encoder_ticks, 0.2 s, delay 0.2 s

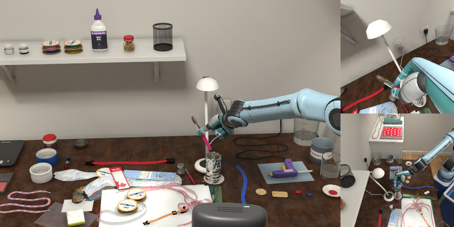R joints -81 -4 28 93 -41 19 125, 378 722 224, -31 71 -63, 95 21 -23, 1, tips 18 43 147, 19 69 149, 8 54 75, -12 51 67, -26 50 61. Camera -921 -327 1130, 65 61 -44, 68 -73 -1
1125,2006,2361,3103,1583,2264,3470,1,18,43,147,19,69,149,8,54,75,-12,51,67,-26,50,61

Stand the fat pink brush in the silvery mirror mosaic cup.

1228,1845,2602,3078,1493,1932,3500,0,19,52,145,20,60,146,8,54,75,-12,51,66,-26,49,61
